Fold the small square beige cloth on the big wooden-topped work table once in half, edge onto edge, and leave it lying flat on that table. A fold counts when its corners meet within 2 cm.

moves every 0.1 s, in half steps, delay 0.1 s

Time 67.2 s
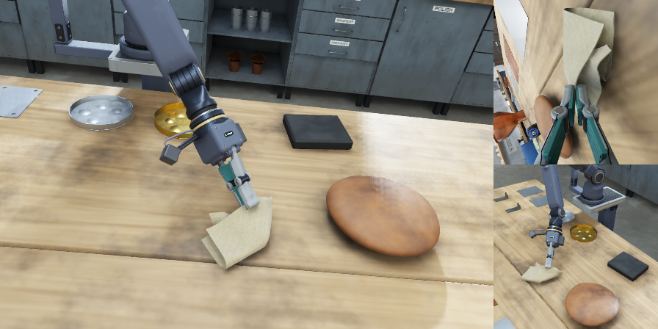C536 R513611377552566445452575545002e445514425

R486428494522474540500
R477426497525472540500
R467430498527472541500
R456436498525470543500
R445446498525468545500
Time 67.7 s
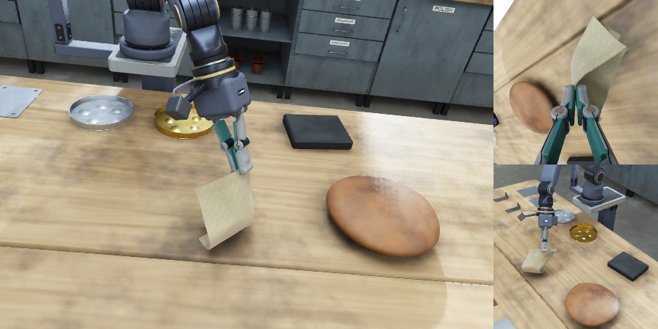C536 R507591376533591474418541541002e455497442

R434454498528470545500
R425466501524474541500
R421478502520478534500
R422488504513488521500
R426496505
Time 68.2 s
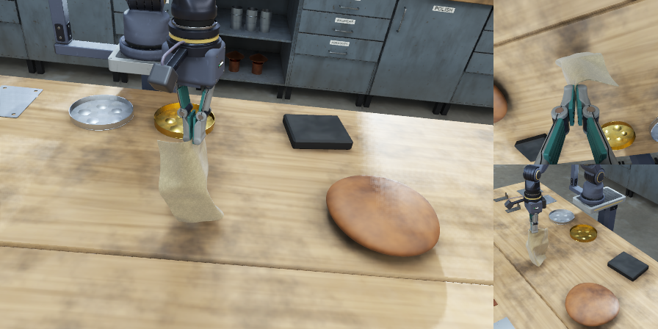C536 R488580376502600499403502523002e458498441

R442500504
R462502501
R480502500
hold
hold
